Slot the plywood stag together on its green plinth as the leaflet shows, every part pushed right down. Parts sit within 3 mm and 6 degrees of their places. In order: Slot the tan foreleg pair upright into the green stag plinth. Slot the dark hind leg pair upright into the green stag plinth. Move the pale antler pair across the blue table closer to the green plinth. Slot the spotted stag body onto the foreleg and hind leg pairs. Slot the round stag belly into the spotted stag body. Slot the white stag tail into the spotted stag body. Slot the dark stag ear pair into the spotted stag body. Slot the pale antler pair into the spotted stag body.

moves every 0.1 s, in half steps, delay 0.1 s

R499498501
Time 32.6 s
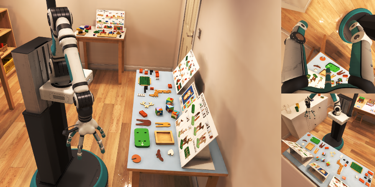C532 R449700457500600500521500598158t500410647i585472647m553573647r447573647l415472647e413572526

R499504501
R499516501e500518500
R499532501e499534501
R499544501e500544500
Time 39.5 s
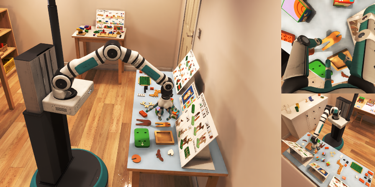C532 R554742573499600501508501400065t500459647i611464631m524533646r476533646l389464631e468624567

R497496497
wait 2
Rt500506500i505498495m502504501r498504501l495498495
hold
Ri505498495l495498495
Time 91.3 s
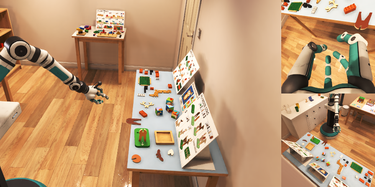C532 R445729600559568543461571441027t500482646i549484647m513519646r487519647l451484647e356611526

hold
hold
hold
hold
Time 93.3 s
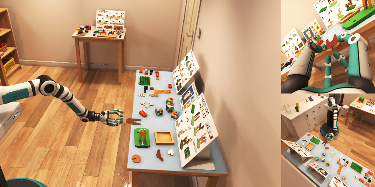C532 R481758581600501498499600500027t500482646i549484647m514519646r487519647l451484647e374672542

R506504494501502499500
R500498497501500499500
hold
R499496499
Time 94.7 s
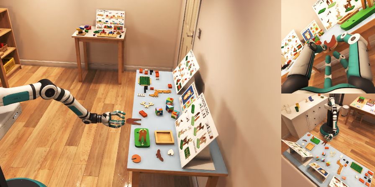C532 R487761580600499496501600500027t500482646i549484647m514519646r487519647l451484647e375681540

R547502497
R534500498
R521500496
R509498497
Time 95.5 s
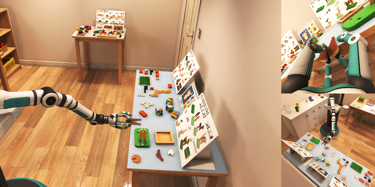C532 R496762579600500496500600501026t500482646i549484647m514518646r487518646l451484647e376689537

Rt500510500r504494500
Rt500510499m496495500
Rt500507498m496494500r504494500
Rt500508497m496494500r504494500
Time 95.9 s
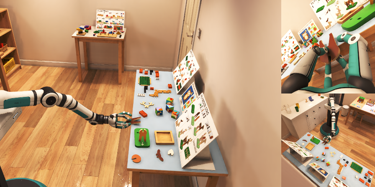C532 R496762579600500496500600501012t500491647i549484647m510514647r490514647l451484647e376689537

Rt500510495
Rt500512494m496494499r504495499
Rt500512493m496494499r504494499
Rt500512492
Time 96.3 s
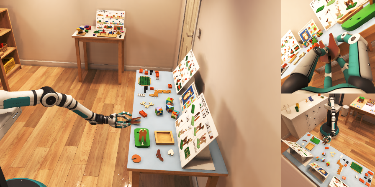C532 R495762579600500496500600501009t500493647i549484647m509512649r491512649l451484647e376689537

Rt500512491m496493498r503494499
Rm495492497r504492497
hold
hold
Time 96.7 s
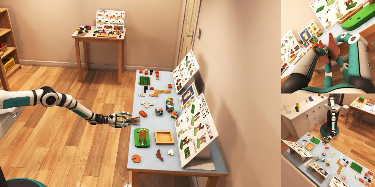C532 R495762579600500496500600501007t500493645i549484647m508511650r492512650l451484647e376688537

R504474499
R504448496499500499500
R513422490493496504500
R522412479486494511500
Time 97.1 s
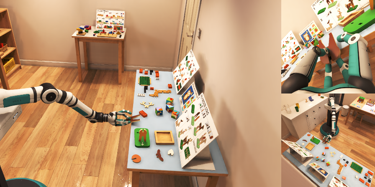C532 R496755579600501497499600499007t500494645i549484647m507513651r493513650l451484647e377683538

R529410467478490518500t500499502
R533412454471486525500r504492497
R528412443467484526500t500501501m496492497
R517416434467482526500t500509495
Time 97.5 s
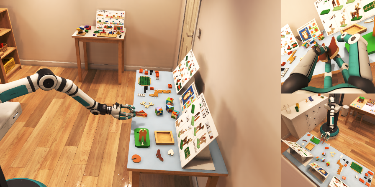C532 R503737571599516504485597480007t500489648i549484647m507510650r493510650l451484647e381657532

R501422426467480526500t500512492m495494497r504494497
R489426422468480525500t500513491r505493497
R473430417470480526500
R463436416470480526500
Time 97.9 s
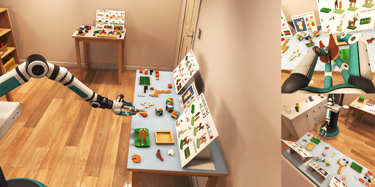C532 R502721556592536512473585454006t500493646i549484647m506512651r493511651l451484647e378631518

R456446420471480522500t500501500
R453456428477482519500
R456466443483486517500t500503500m495492497r504492497
R461474454486490514500t500507497
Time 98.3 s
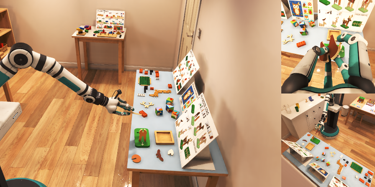C532 R491710538582554516469567433006t500490648i549484647m506510651r493510651l451484647e366609503

R471484467490492510500t500511494r505493497
R479490478494494506500t500514491
R489494488497498503500
hold
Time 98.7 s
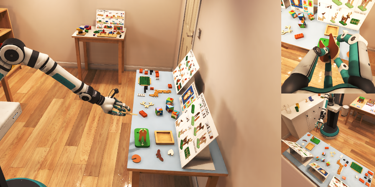C532 R486708533579559516468562428006t500493646i549484647m506512652r493511652l451484647e363604500

Rt500502499
Rt500502498
hold
Rt500507495m495493497r505493497 B504504500
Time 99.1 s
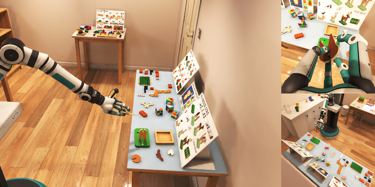C532 R486708533579559516468562428006t500491647i549484647m506510652r493510652l451484647e363604500

Rt500510494 B511511500
Rt500513493m495493497r505493497 B518519500
B525527500
B531533500
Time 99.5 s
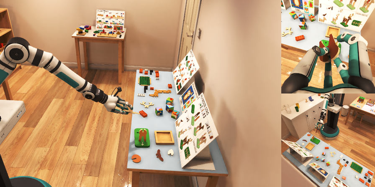C532 R492708539579559516468562428006t500492646i549484647m506511652r493511653l451484647e367605504

B536538500
Rt500502499 B540542500
Rt500503499 B544546500
Rt500505498 B545548500
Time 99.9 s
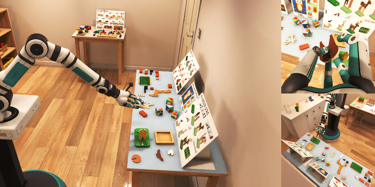C532 R509708556579559516468562428006t500491647i549484647m506511652r493510653l451484647e383605520

Rt500508496 B545548500
Rt500511493 B545547500
Rt500513491 B543544500
B539541500
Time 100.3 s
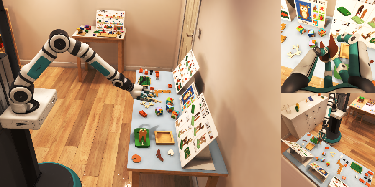C532 R529708577579559516468562428006t500492647i549484647m506511652r493511653l451484647e403604541

B534536500
B529531499
B523524500
B516517500
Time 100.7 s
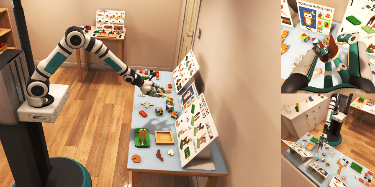C532 R544708591579559516468562428006t500493646i549484647m506511652r493511653l451484647e419604557

B508509500
hold
hold
hold
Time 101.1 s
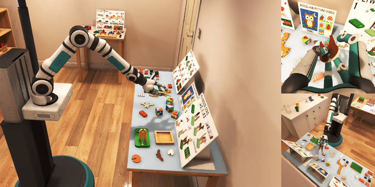C532 R547708594579559516468562428006t500493646i549484647m506511652r493511653l451484647e423604561

hold
hold
hold
hold
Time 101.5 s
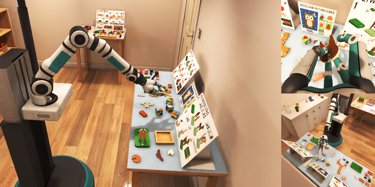C532 R547708594579559516468562428006t500493646i549484647m506511652r493511653l451484647e423605561

R496510484493494507500
R495524466487486515500
R490534449481480524500
R483542436477474531500
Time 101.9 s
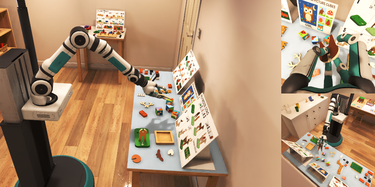C532 R547712590573566517469554422006t500493646i549484647m506511652r493511653l451484647e424605560

R474544425477470534500
R466544416477470536500
R459538412478470535500
R455534410480470536500
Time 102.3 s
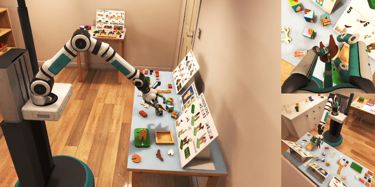C532 R539724571546587516479529407006t500493646i549484647m506511652r493511653l451484647e429607551

R448530409484470538500
R446526410485470537500
R446520416488474534500
R448518423491478531500
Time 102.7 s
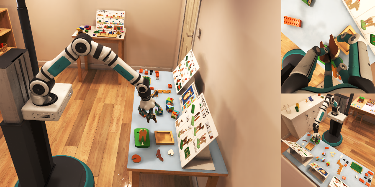C532 R527730551518598513495514401006t500493646i549484647m506511652r493511653l451484647e432610544

R454516436494482525500
R464516451497486520500
R475516468497490514500
R486514483498494507500
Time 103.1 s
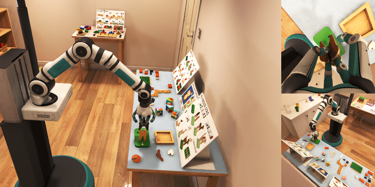C532 R519734541502599512504512401006t500493646i549484647m506511652r493511653l451484647e434612540

R492508491500498503500
hold
hold
hold
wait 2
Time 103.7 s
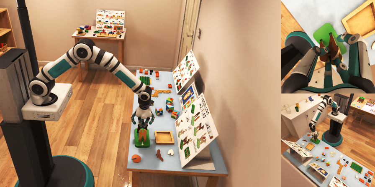C532 R518736539500599511505511401006t500493646i549484647m506511652r493511653l451484647e435614539

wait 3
R497504497507498496500
R496506499514498495500
R497504497
R497500497504500499500
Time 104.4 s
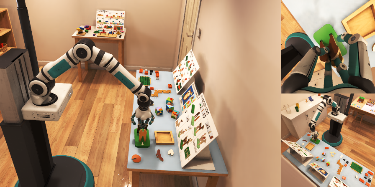C532 R517737540501599516506516402006t500493646i549484647m506511652r493511653l451484647e435614538

hold
hold
hold
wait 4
R499502501
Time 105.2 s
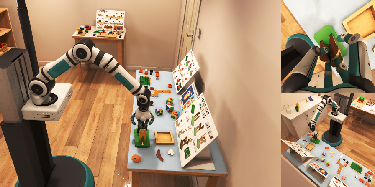C532 R517737539502598518506518402006t500493646i549484647m506511652r493511653l451484647e435614537

R499508504
R499508504
R499506501
R497504500496500499500
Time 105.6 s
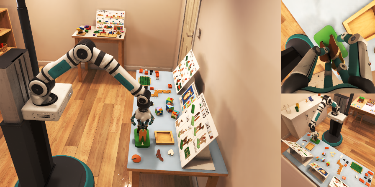C532 R517739540502598518506518402006t500493646i549484647m506511652r493511653l451484647e436615538

R497502500492500500500
R499498501483500500500
R497498503476500498500
R497498508472500499500t500502499
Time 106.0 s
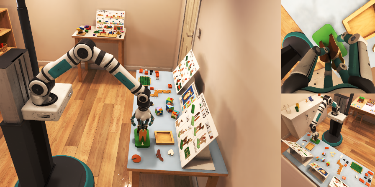C532 R517739540502600509506509401006t500493646i549484647m506511652r493511653l451484647e435614539

R497498511472500499500t500503499
R497498514473500498500t500506498
R498498516475500497500t500510496
R497500517479500498500t500514493
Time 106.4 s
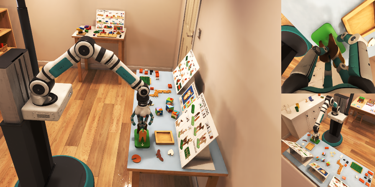C532 R517739543504599487506486401006t500491648i549484647m506510652r493510652l451484647e435613548

R495500515484500501500t500515491
R498502513
R498502510
R497504508
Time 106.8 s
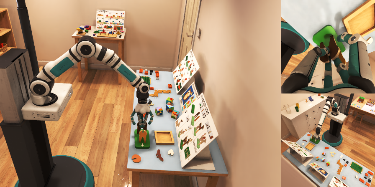C532 R517739546503598480506479402006t500493647i549484647m506512653r493511653l451484647e435614551

R497504508499500499500
R499504504
R499502501
R499502499503500500500
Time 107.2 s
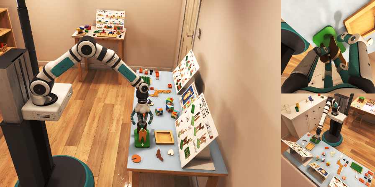C532 R517740547504598479506478403006t500494646i549484647m506512653r493512653l451484647e436615552

hold
hold
hold
hold
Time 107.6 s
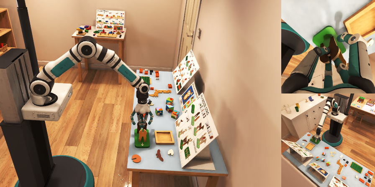C532 R517741547504598480506479402006t500494646i549484647m506512653r493512653l451484647e436615552

hold
hold
Rt500487503m505505502r496505502
Rm506504502r495505502
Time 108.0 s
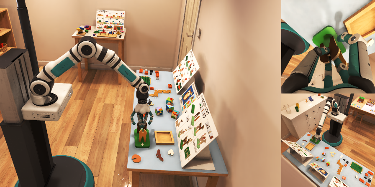C532 R517741547504598480506480402007t500494646i549484647m506512653r493512653l451484647e436615552

Rt500487503m508503502r494504502
Rt500495500m506504502r495505502
Rt500504497m504505501r496505501
Rt500505498m503506501r496506501
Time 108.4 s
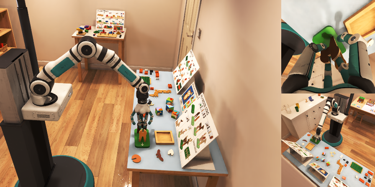C532 R517741547504598480506480402026t500481649i549484647m514518655r487517655l451484647e436615552

Rm503506501r496506501
Rt500502499m504506501
Rt500502499
Rm504506502
hold
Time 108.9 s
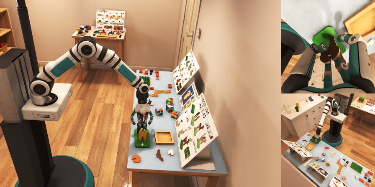C532 R517741547504598480506480402023t500486646i549484647m514518655r487518655l451484647e436615552

Rm504506501
R499496499m504506500
R499478499t500499500m504506500
R499456499m504506500
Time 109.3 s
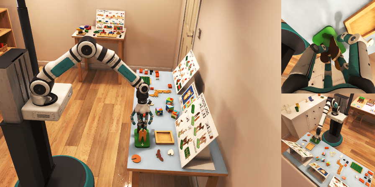C532 R517740547504598480506480402028t500487646i549484647m518525656r487518655l451484647e435614552

R497428500t500500499m504506500
R497416500t500501500m504506500
R499442499m504506499
R499480499m504505499
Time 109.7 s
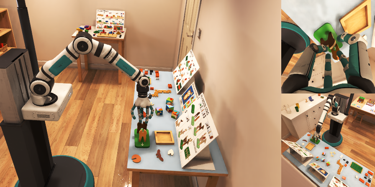C532 R517727548504598480506480402034t500487646i549484647m523531656r487518655l451484647e430609551

Rt500499501m504505499
Rm504505499
R497498497t500499500m503504498r496506501
Rt500489504i505498502m506508499r490513503l495498502
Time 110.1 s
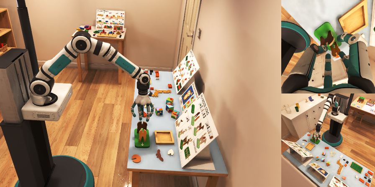C532 R517725548504598480506480402039t500486647i549484647m527537655r487518655l451484647e429608551

Rt500467508i515495503m513518498r481526502l483494503
Rt500442504i529491501m520527495r470542497l475492502
Rt500441497i529491499m519526493r470541492l470490498
Rt500464495i519494498m514519494r476534490
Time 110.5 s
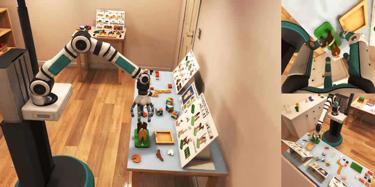C532 R517725548504598480506480402109t500441654i570477650m543559652r467545657l431478650e429608551

Rt500480494i511496497m507510496r486519492l488496497
Rt500490496r491512494
Ri503499499r493509494
Rr494508495
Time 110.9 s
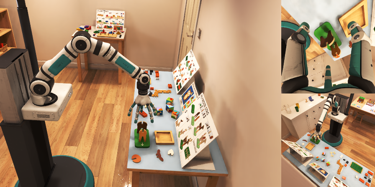C532 R517725548504598480506480402156t500412648i584472647m553572647r452566652l415472647e429608551

R500498503500498500500t500505500i498501500m499499500r497504495l502501500
R511494520501490501500t500510500i494502500m497496500r500500496l505502500
R525490540503482500500t500512500i492503500m495493500r503496497l508503500
R537486564506474500500t500510500i491503500m494492500r504495498l509503500
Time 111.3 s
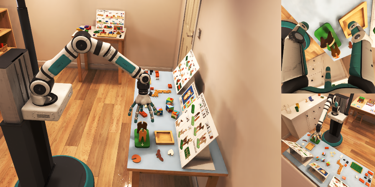C532 R518724550504598480509480402155t500415647i582473647m551571647r450568649l418473647e430609552

R541482586506466500500t500507500i491503500m494492500r505494499l510503500
R541484597507460502500t500505500i490503500m494492500r506493500l510503500
R538488605507458502500t500504500i490503500m494491500r506492500l510503500
R532492608506456503500t500505500i489503500m494491500r506491500l510503500
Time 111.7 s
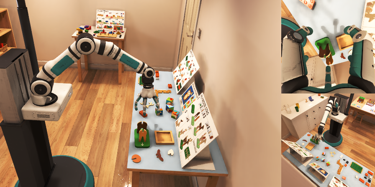C532 R528721571507599486537485408130t500427647i569477647m543559647r457560647l431478647e435615560

R522496612507456504500t500506500i489504500m494491500r506492500l511503500
R512506611507456504500t500507500i489504500m494492500r506492500l511504500
R505516609507454504500t500507500i489504500m494491500r506491500l511504500
R495528607507456507500t500508500i489503500m493491500r506491500l511504500
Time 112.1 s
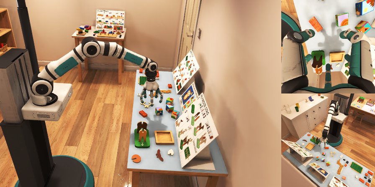C532 R533721593507599492563489423111t500434647i558481647m536550647r463551647l442481647e438621568

R487540602506458509500t500508500i489503500m493491500r506491500l511503500
R483548589506462509500t500508500i489503500m493491500r506491500l511503500
R482550576507466507500t500508500i489504500m493491500r507491500l511504500
R483546558506474506500t500509500i489504500m493490500r507490500l511504500
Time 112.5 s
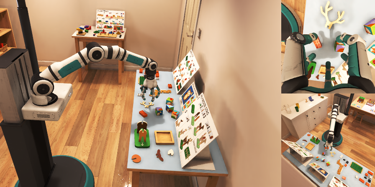C532 R531730616503600497584496446087t500444647i545485647m529539647r471540647l455485647e441633577

R485542542503482503500t500510500i489504500m493490500r507490500l511504500
R490534524501490501500t500511500i494502500r507490500l506502500
R494524508501496501500t500511499i494502499m496495499r504495499l506502499
R497510500t500511499m497496499r503496499
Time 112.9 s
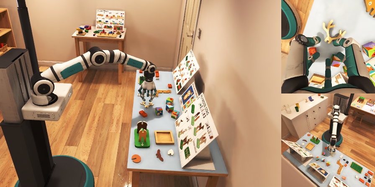C532 R528740626499600499591500460061t500456647i533489647m521529647r479529647l467489647e443641582

R497502497501500499500t500505500i499500500m499499500l501500500
Rt500506498i490503496m493491496r507490496l510503496
Rt500501500i499500500m499499500r501499500l501500500
Rt500503501
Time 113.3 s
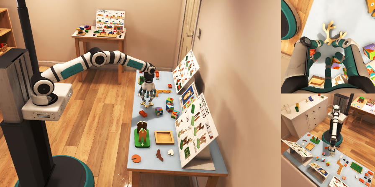C532 R528742626500600500592500460046t500465646i528491646m517524646r483524646l472491646e443642582

Rt500501501m504505502
hold
hold
Rm501501500
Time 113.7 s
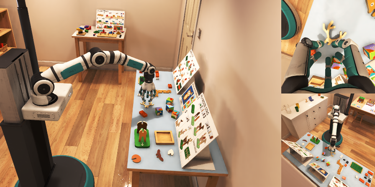C532 R528742626500600500592500460046t500468647i528490646m518526647r482524646l472491646e443642582

hold
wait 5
R499516499
R499538499
R497552500
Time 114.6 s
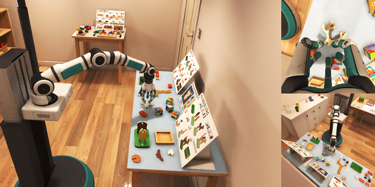C532 R528746626499600500592501460047t500468647i529490646m519527647r482524646l471491646e444645583

R497552500
R497544500
R496534499
R497522497
